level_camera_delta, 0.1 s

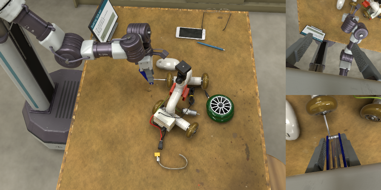R 10 1040 689, 20 95 -23, -3 -23 -97, 36. L -49 605 828, 0 100 0, -9 0 -100, 104. Camera 1896, -2 86 50, 100 2 0

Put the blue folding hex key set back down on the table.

R495500500500494475464 L499500499500500500500
